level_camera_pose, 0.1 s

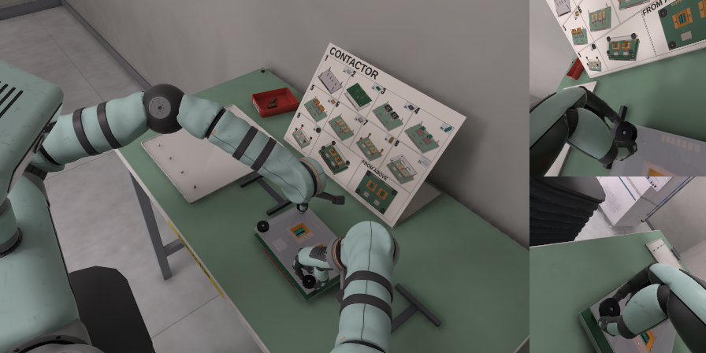R 88 729 441, 0 100 0, -80 0 60, 13, tips 13 21 105, 13 56 105, 5 37 61. L 88 729 645, 0 100 0, -6 0 -100, 12, tips 12 -21 104, 13 -55 105, 6 -36 60. Base. Camera 1647, 0 70 71, 100 0 0
R522682360500600500420500560013t500500500i500500500m500500500 L522682411500600500494500400012t500500500i500500500m500500500 B500500500

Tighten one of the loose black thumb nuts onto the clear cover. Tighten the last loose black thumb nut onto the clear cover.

R522682360500600500422500562000t500508498i501494499m500500497 L522682411500600500492500400000t502485497i502515495m500500497
